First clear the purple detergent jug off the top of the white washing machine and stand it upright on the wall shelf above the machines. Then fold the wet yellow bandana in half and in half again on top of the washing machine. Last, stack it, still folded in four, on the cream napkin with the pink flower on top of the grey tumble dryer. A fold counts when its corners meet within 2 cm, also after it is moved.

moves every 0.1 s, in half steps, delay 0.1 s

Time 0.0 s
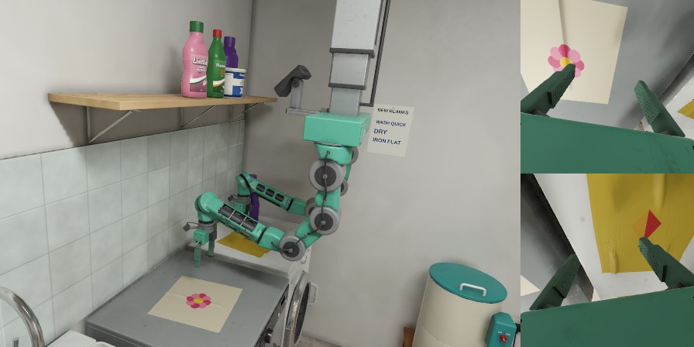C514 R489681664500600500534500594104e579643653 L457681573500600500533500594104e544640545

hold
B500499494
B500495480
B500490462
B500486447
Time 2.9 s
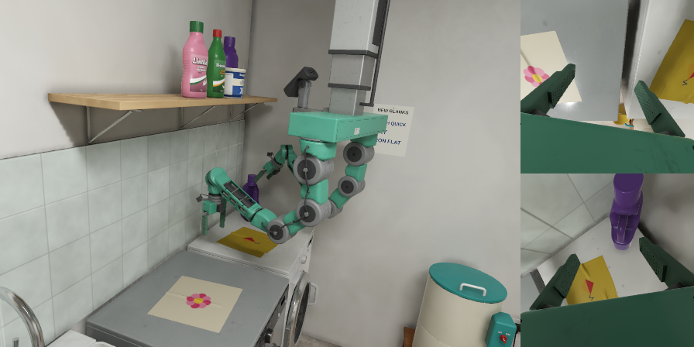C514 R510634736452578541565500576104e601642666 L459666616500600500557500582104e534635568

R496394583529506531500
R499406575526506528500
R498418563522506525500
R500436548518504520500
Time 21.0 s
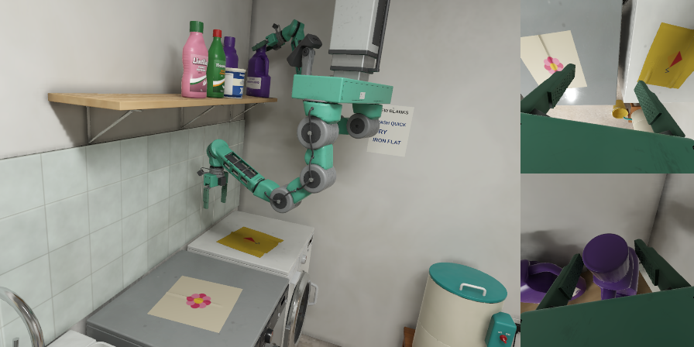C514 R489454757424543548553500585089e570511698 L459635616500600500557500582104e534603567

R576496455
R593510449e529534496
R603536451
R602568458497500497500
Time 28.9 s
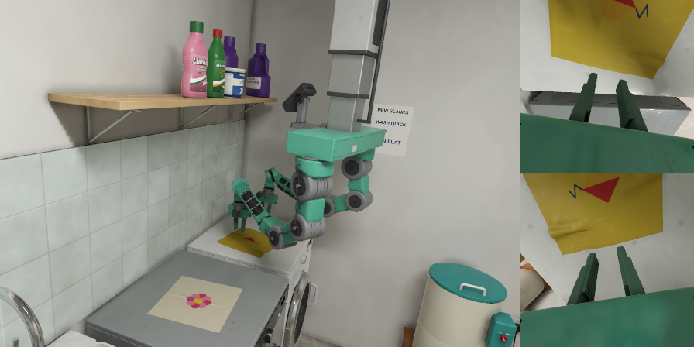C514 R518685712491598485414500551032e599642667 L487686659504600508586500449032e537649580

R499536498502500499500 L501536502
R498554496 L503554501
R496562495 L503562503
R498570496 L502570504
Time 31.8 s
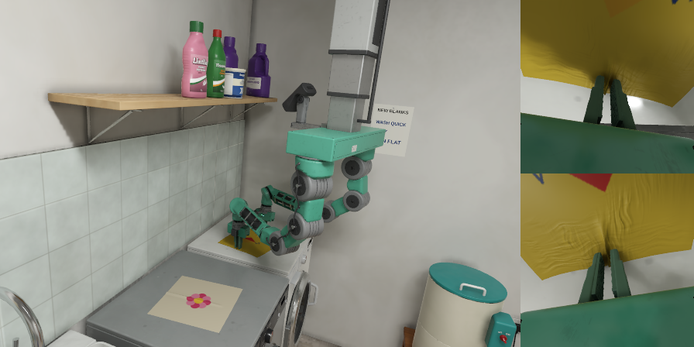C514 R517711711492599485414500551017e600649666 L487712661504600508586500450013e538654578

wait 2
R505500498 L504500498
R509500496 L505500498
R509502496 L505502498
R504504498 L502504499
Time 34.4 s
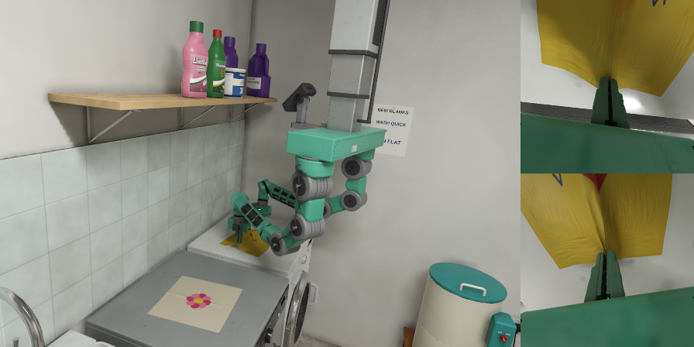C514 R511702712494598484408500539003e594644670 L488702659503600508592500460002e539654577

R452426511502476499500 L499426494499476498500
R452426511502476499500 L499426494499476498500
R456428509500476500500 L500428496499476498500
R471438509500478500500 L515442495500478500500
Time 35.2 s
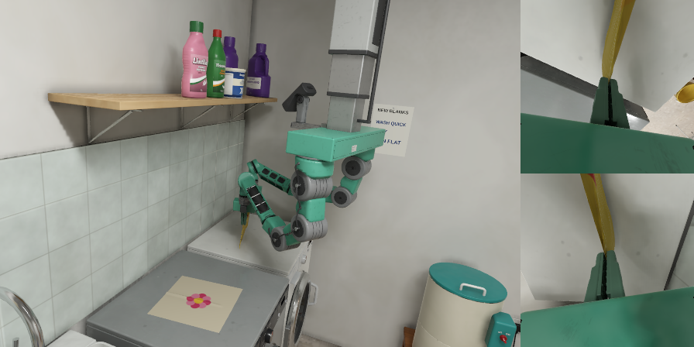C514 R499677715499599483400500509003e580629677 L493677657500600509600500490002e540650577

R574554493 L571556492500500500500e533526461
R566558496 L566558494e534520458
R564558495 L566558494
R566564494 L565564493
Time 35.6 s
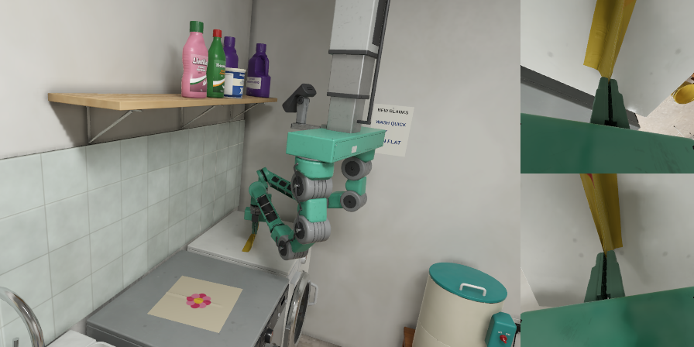C514 R514688714498599483400500510003e592637671 L509689655501600509600500490002e547655569

R564560495 L563560493
R562562496 L563562493
R559558495 L561558494
R553550496 L553550496
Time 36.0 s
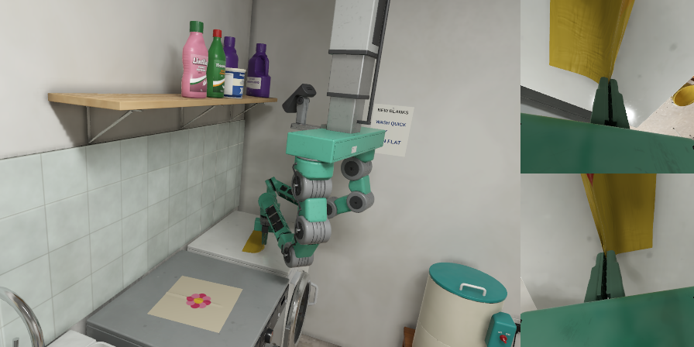C514 R527701713499599483400500510003e603644666 L522702654501600509600500490002e552659561

R545540497 L545542497
R532532499 L532532499
R523522498500500500515 L523522496500500500516
R513510501 L513510499
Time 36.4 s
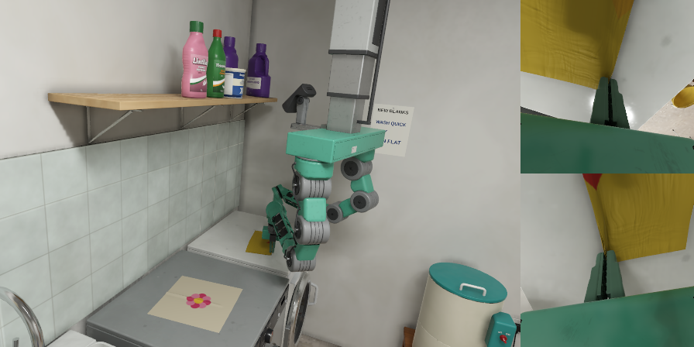C514 R537710712499599483400500510003e610647661 L532711653501600509600500490002e554661557

R505498502 L505500498
hold
hold
hold
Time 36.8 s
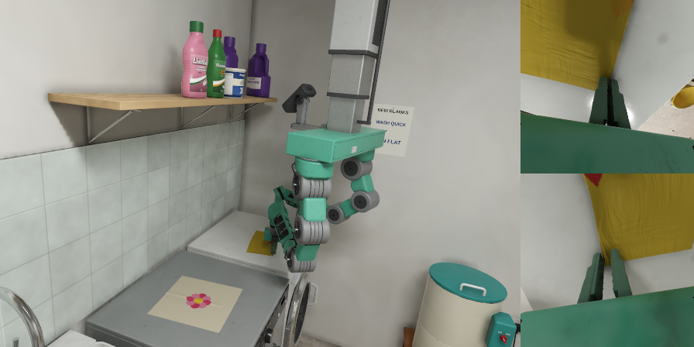C514 R539711712498599483400500510018e611648660 L533711653501600509600500490006e554661556

hold
hold
hold
R500496500 L500496500
R500492500 L500490500
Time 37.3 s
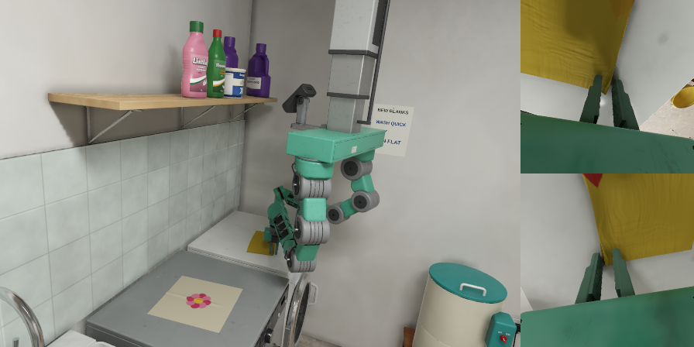C514 R539711712499599483400500510018e611648660 L533711653501600509600500490018e554661556

R500484500 L500484500
R500478500 L500478500
R500466500 L500466500
R500458500500502500514 L497458503500502500514
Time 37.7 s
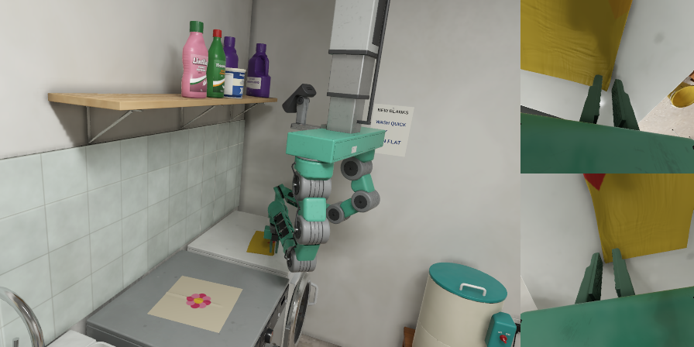C514 R539708712499599483400500510018e611647660 L533708652501600509600500490018e554661556

R497468493500512500500 L492468512502512499500
R494484483500526500500 L484484523502526499500
R493496470500540500500 L476494530502540499500
R491494467500550500500 L471494537502550499500
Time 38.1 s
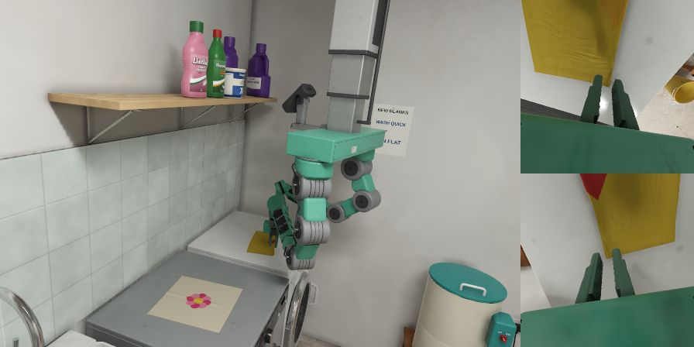C514 R538702710497599483402500519018e612646659 L532702655502600509598500481018e553660559

R491494465500554500500 L467492539502554499500
R490492463500556500500 L468492541504556498500
R490492463498556501500 L468492541504556498500
R492494464498556501500 L467492539504556498500
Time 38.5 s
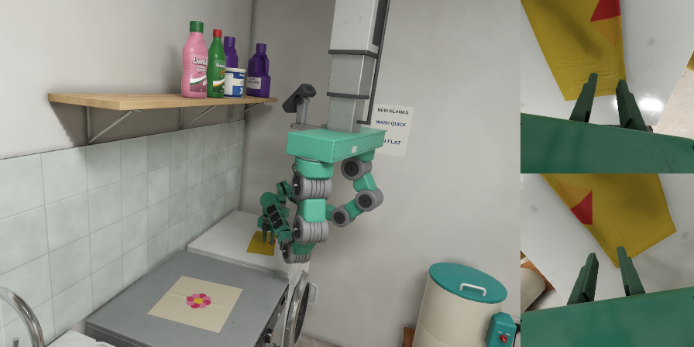C514 R536700703491599486416500554032e617649655 L525701663507599509584499446032e550658569

R491492465500556500500e525504482 L466490542504556498500
R491492465500556500500e526502484 L468492541502556499500
R490492463498558501500e524504485 L467492539502558499500
R492494464498556501500e523508487 L467492539501556497500
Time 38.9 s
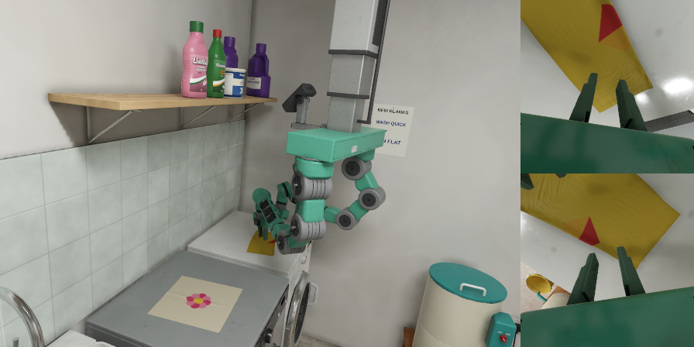C514 R534699695486599491444499583032e622650651 L518699672512599507556500417032e545653580

R492492464500556500500e522506490 L467490539503556497500
R493494466500556500500e519504494 L467492539503556497500
R493494470498550501500e515502495 L471494533501550497500
R495496474498544501500 L474492529502542499500
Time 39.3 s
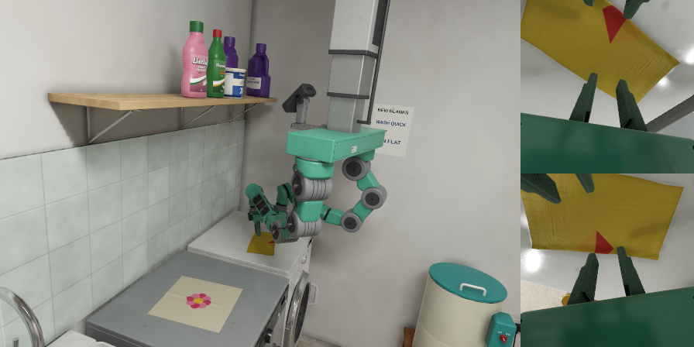C514 R533697688483599498482499598032e627651648 L512697680516599503518500402032e538647592

R495496480498534501500 L479494522502532499500
R497496484499524498500 L487498515500524500500
R499498492499512498500 L493500508500512500500
L497498503
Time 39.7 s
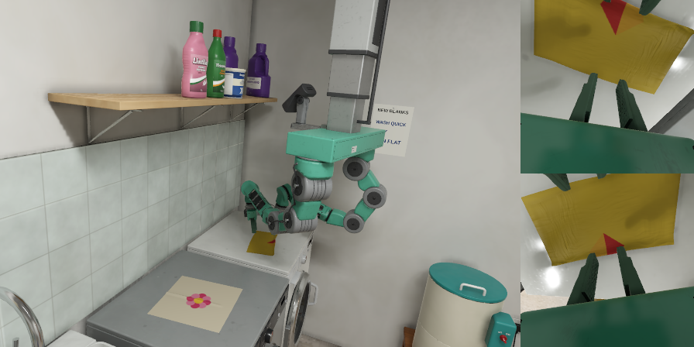C514 R532696683483599501508500600032e629652648 L507696684517598498492500400032e535641599

L500500500500500500500
hold
hold
hold
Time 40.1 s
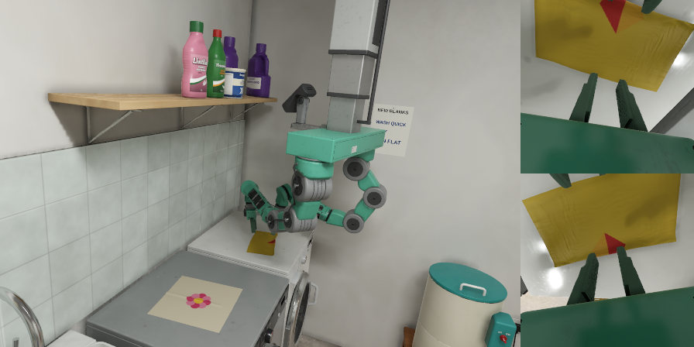C514 R532696683483599501509500600032e629652648 L507696685517598498491500400032e534640600

hold
L503506481500502500500
L504514461
R501500497 L505524438500504500500
L506528427500506500500
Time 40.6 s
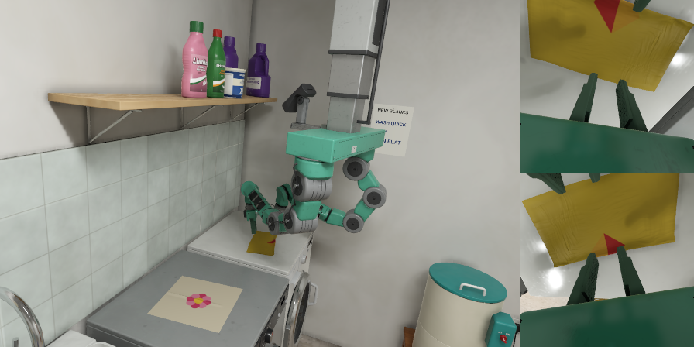C514 R532696683483599501509500600032e629652648 L507697681517598498490500401032e535643597

L509530417500508500500
L510532414500508500500
L507536429499506498500
L505538452497506499500
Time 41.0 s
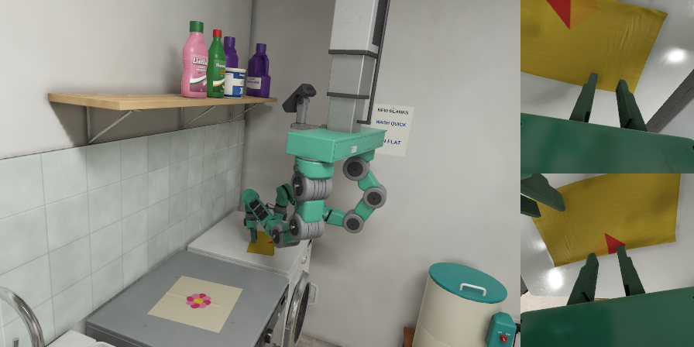C514 R532696683483599501509500600032e629652648 L509704665517599498485501401032e541650582

L501534478
L499526494
L497514499
L494504501
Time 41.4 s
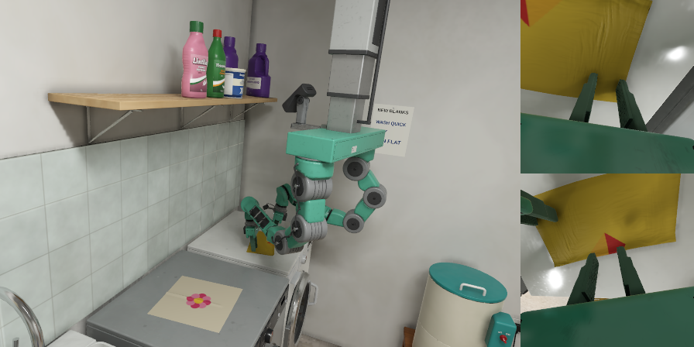C514 R532696683483599501509500600032e629652648 L509711658517598496482500402032e543653577

L491504500
L487504501
L487504501
L487504501
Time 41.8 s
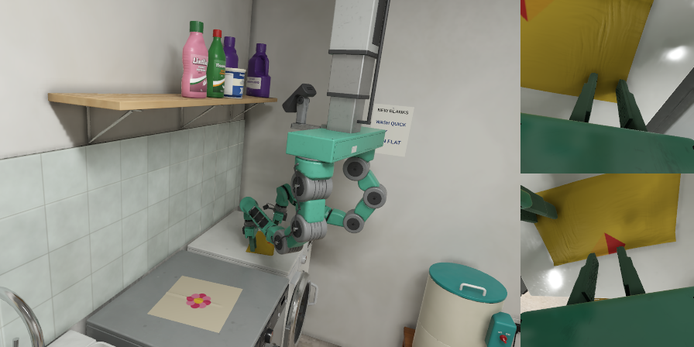C514 R532696683483599501509500600032e629652648 L508711659518598496482500402032e542653578

L489504500
L489504500
L493504499
hold
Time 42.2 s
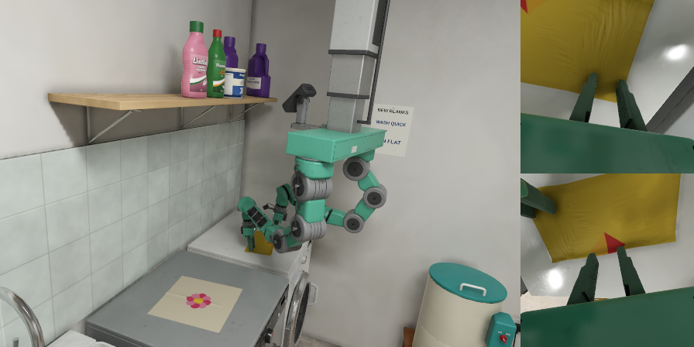C514 R532696683483599501509500600032e629652648 L506711659518598496482500402032e541652579

hold
L497502499
L495502498
L493502499
L491502500
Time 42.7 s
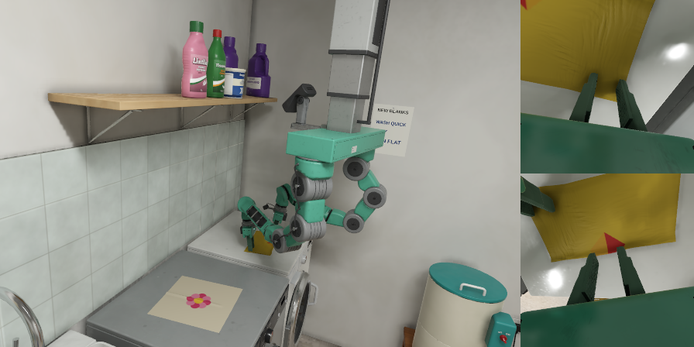C514 R532696683483599501509500600032e629652648 L505711659518598496482500402032e541652579

L489502500
L489502500
L489502500
L492502501
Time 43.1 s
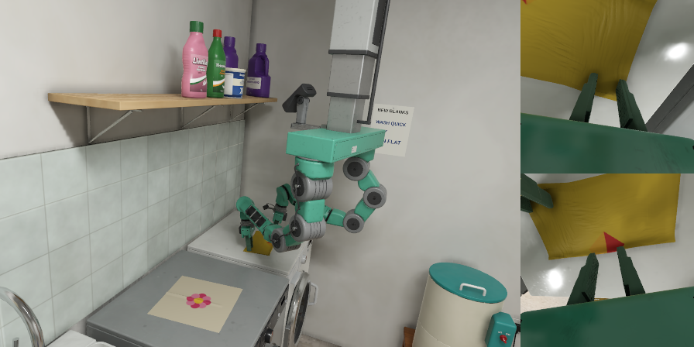C514 R532696683483599501509500600032e629652648 L503711659518598496482500402032e540652580

L494502501
hold
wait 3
L497500499
L494500501
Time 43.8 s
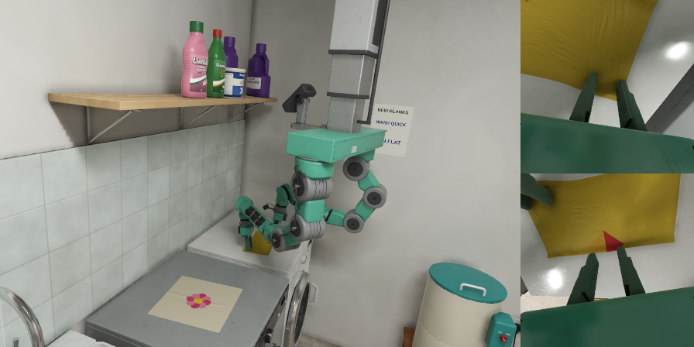C514 R532696683483599501509500600032e629652648 L503711659518598496482500402032e539652580

L492502501
L492502501
L492502501
L492502501
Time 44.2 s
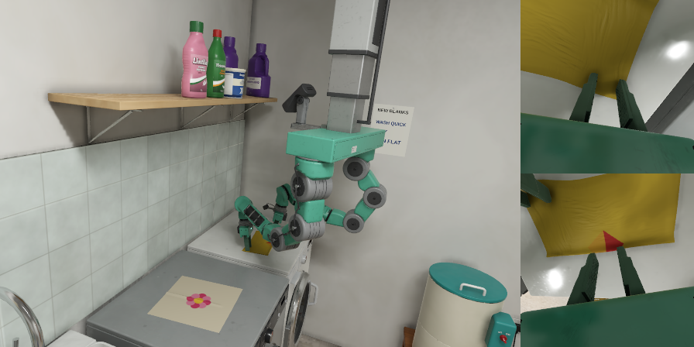C514 R532696683483599501509500600032e629652648 L501711660518598496482500402032e539651581

L492500501
L496498500
L497494499
L500480500
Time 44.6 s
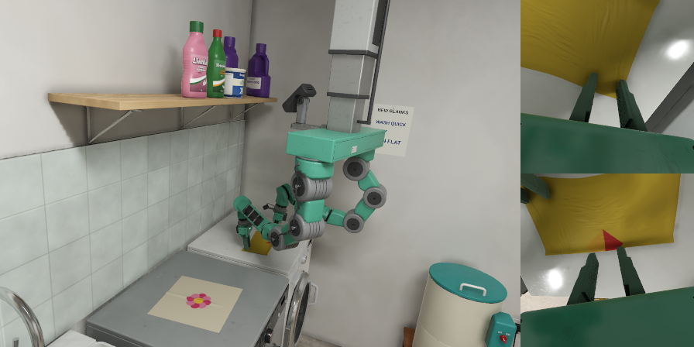C514 R532696683483599501509500600032e629652648 L500710660517598496482499402032e538651581

L500466504
L505454522
L513452543
L522462569
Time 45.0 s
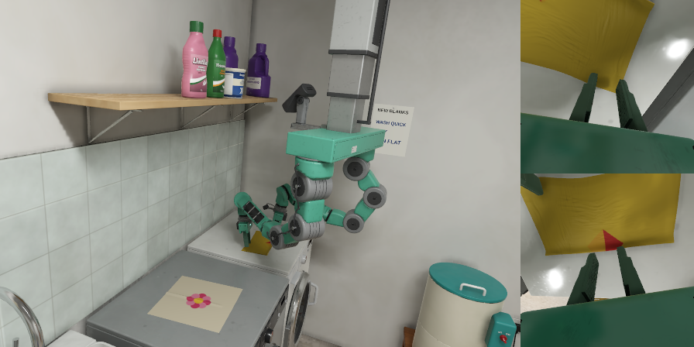C514 R532696683483599501509500600032e629652648 L500706660517598496482500402032e538649583

L527474584
L527482584
L523484575
L517490558
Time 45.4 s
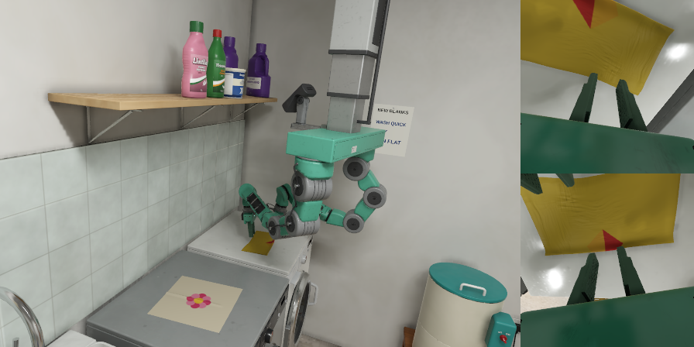C514 R532696683483599501509500600032e629652648 L505698677517598496482499402032e535644594

L514492542
L508496523
hold
hold
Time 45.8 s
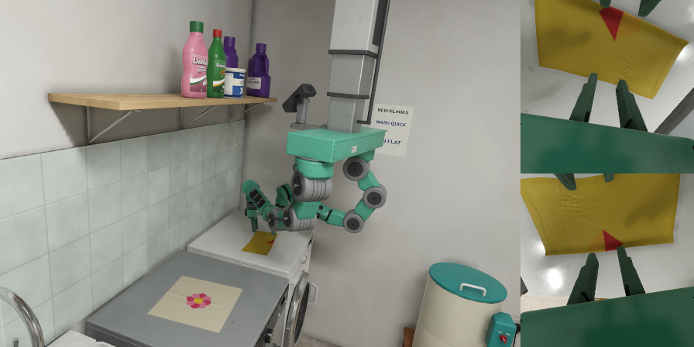C514 R532696683483599501509500600032e629652648 L509696686517598496482499402032e534639602

hold
hold
R497514499500504500500 L500514500
R497530497500508500500 L499530498
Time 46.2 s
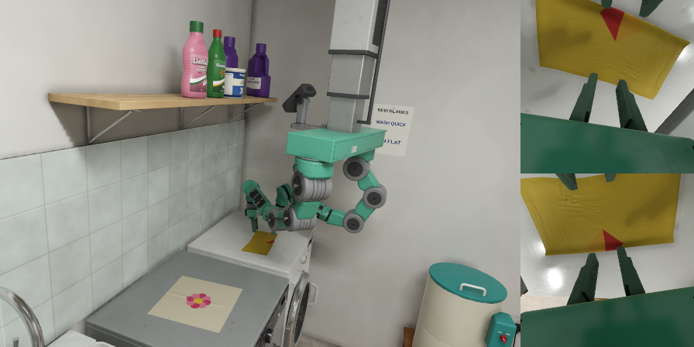C514 R532696683483599501509500600032e629652648 L509696686517598496482499402032e534639602

R495546494500510500500 L500544496500502500500
R494550492501512502500 L500550496
R496548495501510502500 L501550497
R498540496500506500500 L501542497
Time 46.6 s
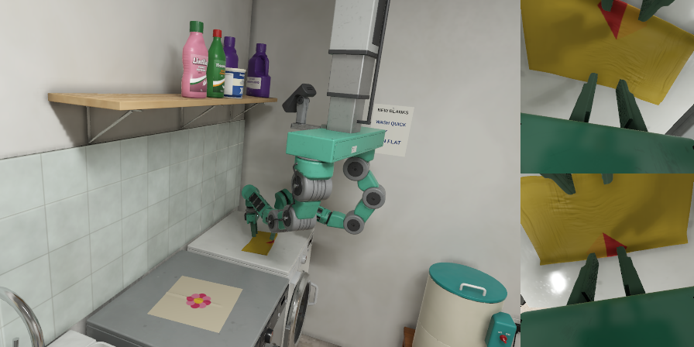C514 R531705682484599503516500599032e629654648 L508704686517598496481499402032e535641601

R500530500 L500530500
R500522500500500500496 L500520500502502499496
R500514500 L500512500
R502508499500500500490 L501512497500500500490
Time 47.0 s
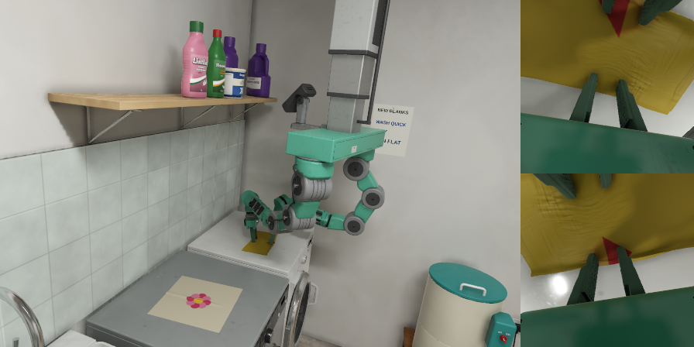C514 R530711681484599503519500598032e630655648 L509711686517598496481500402031e535642601

R502510499500500500490 L501512497498500501490
R502508499500500500490 L501514497498500501490
R502508499 L503512497500500500490
R502508499500500500491 L503512492500500500490
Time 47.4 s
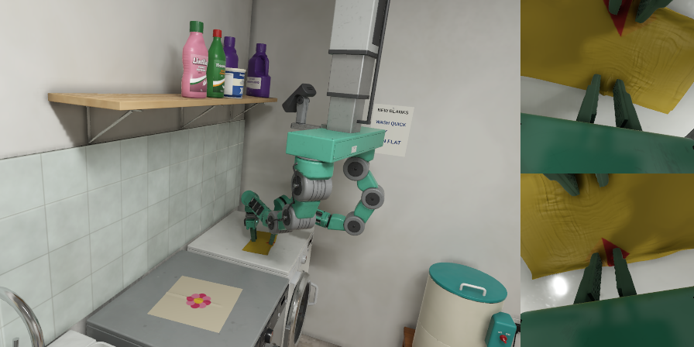C514 R530712682483599503519500598018e630655648 L508711686517598497481500402021e534642601

R502510499 L504512494500500500492
R502510499500500500494 L502512495497500499494
L502512495497500499500
R503510497 L504514494
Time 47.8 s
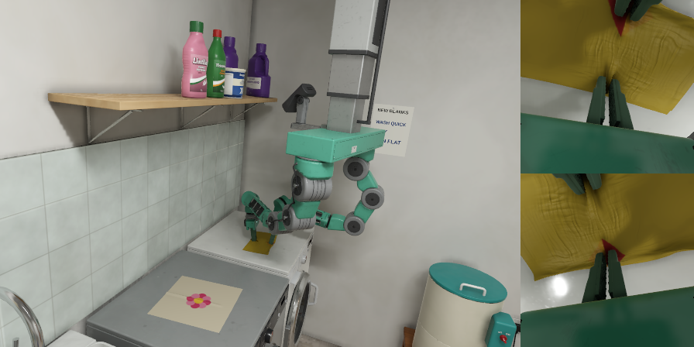C514 R530712682483598503519500598005e630655648 L508712686517599497481500402008e535643601

R503510497
R503510497499500498495
hold
hold
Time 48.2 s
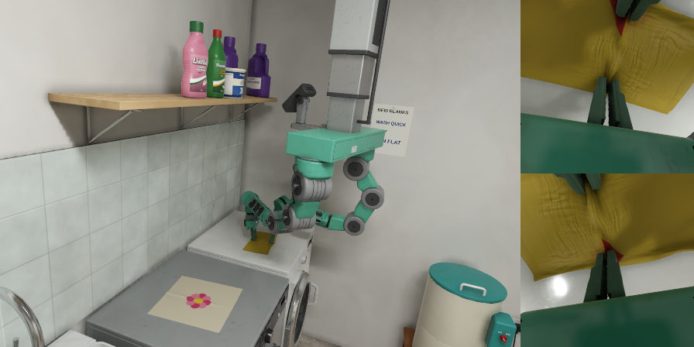C514 R530712682483598504519500598004e630655648 L508712686517599497481500402007e535643601

hold
hold
R504500498 L503504492499500498511
R505494498500500500513 L502496490
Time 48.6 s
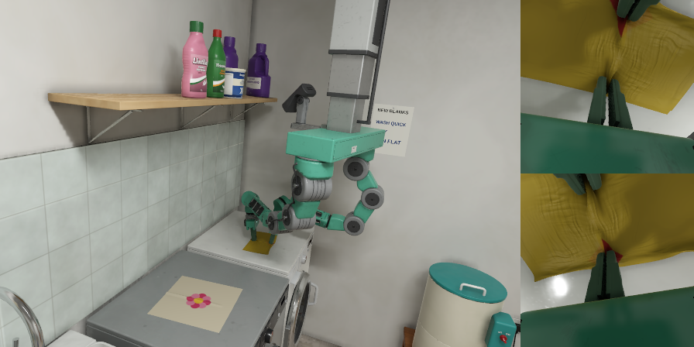C514 R530712682483599503519500598003e630655648 L508712686517599497481500402007e535643601

R504492498
L501500497
R498496496 L500506500
R499498492 L499512498500500500491
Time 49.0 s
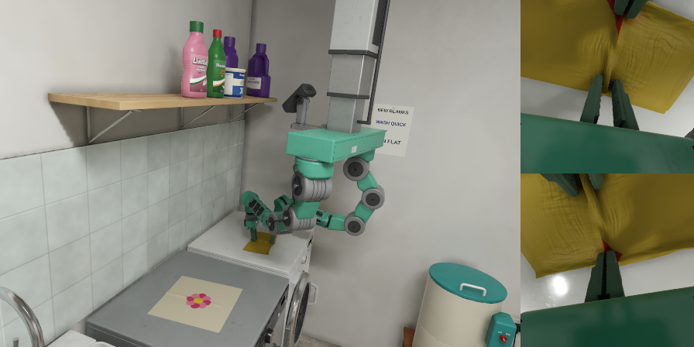C514 R530711682483599503519500598002e630655648 L509711685518598497481500402018e535643601

R499502492 L501512497
R498506496 L501514497498500501491
R499508498 L501516497
R500508500500500500492
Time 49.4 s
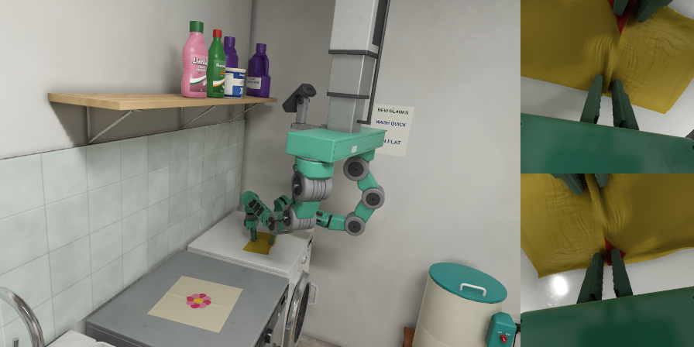C514 R530712680483599503519500598016e630655648 L508711686517598497481500402017e535643601

R502510499500500500492 L501516493500500500494
R500512500500500500492
L503514492
R502512499499500498495 L503514492497500499500
